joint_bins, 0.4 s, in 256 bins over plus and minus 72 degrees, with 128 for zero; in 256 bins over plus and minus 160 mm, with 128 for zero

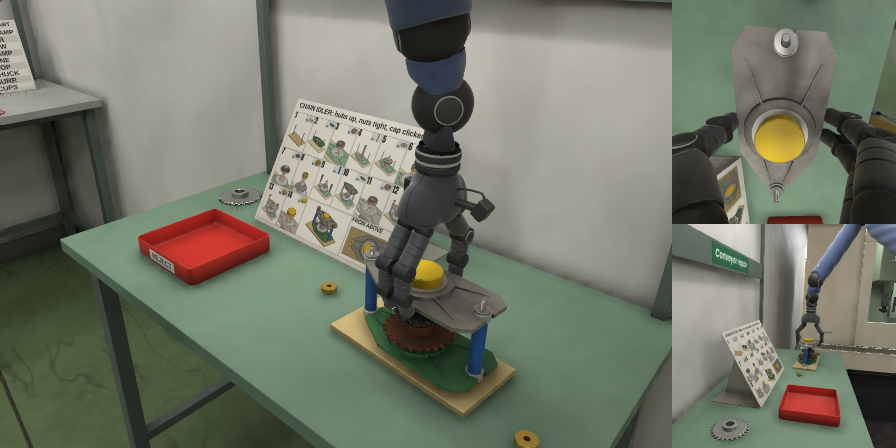R joints 12 132 -71 122 -27 14 -40, 216 -799 133, -1 1 -100, -74 68 1, 107, tips 0 -70 177, 15 60 178, -15 60 178. Torso joints 703. Base. Camera -477 -731 562, 90 8 -44, 9 -100 0

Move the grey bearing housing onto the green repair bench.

128 129 128 128 128 128 128 151 128 144 125 128 115 126 128 115 126 128 128 128 128
